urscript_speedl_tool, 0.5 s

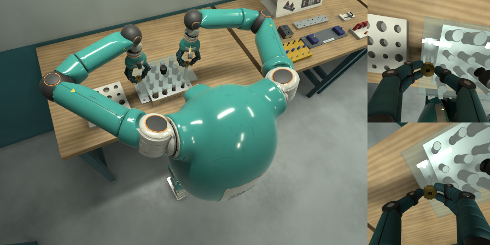R 81 774 706, 0 100 0, -100 0 -4, 21, tips 0 -19 145, 12 18 146, -12 20 146. L -141 776 604, 0 100 0, 87 0 50, 20, tips 0 19 145, 12 -18 146, -12 -18 146. Base. Camera 1771, 7 89 44, 100 -8 0

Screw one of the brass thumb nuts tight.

speedl(in_tool([0.002, 0.002, 0.001, -0.01, 0.00, 2.13]), a=5) # right
rq_move(243) # right
set_thumb([0.000, 0.000, 0.000]) # right
set_index([0.000, 0.000, 0.000]) # right
set_middle([0.000, 0.000, 0.000]) # right
speedl(in_tool([-0.002, -0.003, 0.001, 0.01, 0.00, 2.13]), a=5) # left
rq_move(244) # left
set_thumb([0.000, 0.000, 0.000]) # left
set_index([0.000, 0.000, 0.000]) # left
set_middle([0.000, 0.000, 0.000]) # left
set_base([0.000, 0.000, 0.000])
